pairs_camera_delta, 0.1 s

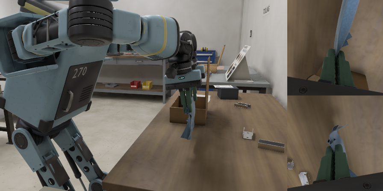R 145 43 770, 18 97 17, -94 12 32, 3. L 194 9 918, 17 97 17, -94 11 33, 4. Base. Camera 378, -1 -97 -23

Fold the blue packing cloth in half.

R: position x=-20 y=+2 z=-2 rotation rx=+0.2 ry=+0.4 rz=+0.6 grip=-1 | L: position x=-20 y=-1 z=-1 rotation rx=+0.3 ry=+0.0 rz=+0.2 grip=-1
